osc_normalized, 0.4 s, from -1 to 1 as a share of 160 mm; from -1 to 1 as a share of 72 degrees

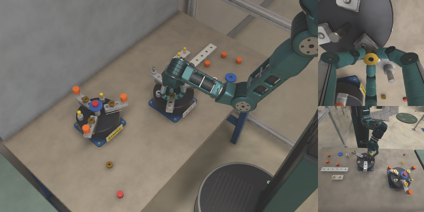R 480 20 140, 0 1 -100, -55 84 0, 23, tips 0 -20 152, 17 10 152, -18 10 152. Camera 120 824 1221, 28 -53 -80, -88 -47 1

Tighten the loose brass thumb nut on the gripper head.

[0.000, -0.002, -0.003, -0.001, 0.001, -0.096, 0.88, 0.000, 0.000, 0.000, 0.000, 0.000, 0.000, 0.000, 0.000, 0.000]
